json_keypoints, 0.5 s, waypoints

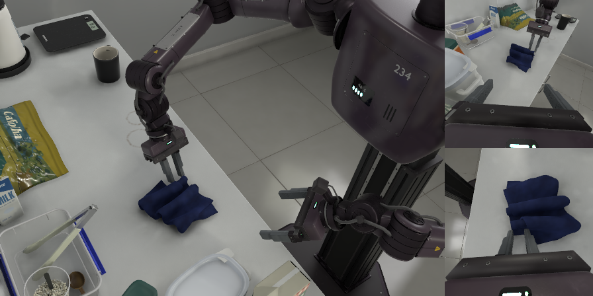R 438 -282 36, -8 42 -91, 98 19 0, 23. L 342 4 145, 44 -69 -57, -85 -53 0, 110. Camera 811 389 979, -42 -54 -73, -83 55 7
{"right": {"points": [447.7, -332.1, 144.4, 416.6, -286.3, 35.8, 459.0, -278.0, 35.7]}, "left": {"points": [290.2, 87.0, 214.0, 287.3, -30.9, 145.3, 397.4, 38.3, 145.1]}}

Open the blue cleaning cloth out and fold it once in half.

{"right": {"points": [446.1, -323.8, 125.6, 415.3, -277.8, 17.0, 457.7, -269.7, 17.0]}, "left": {"points": [290.2, 86.9, 213.9, 287.4, -31.0, 145.2, 397.5, 38.1, 145.1]}}
